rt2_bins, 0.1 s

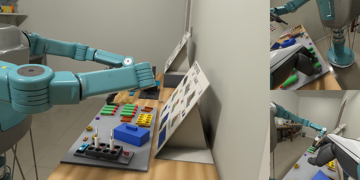R 496 -15 180, -56 32 -77, 11 94 32, 15, tips 16 25 125, 16 68 125, 6 44 75. L 443 329 33, -34 3 -94, 9 100 0, 12, tips 15 -27 125, 15 -66 125, 6 -43 74. Camera 611 -827 442, -3 96 -28, 100 4 2

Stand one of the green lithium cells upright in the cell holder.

0 128 128 128 128 128 128 214 128 128 128 128 128 128 128 128 128 127 128 127 128 128 128 223 128 128 128 128 128 128 128 128 128
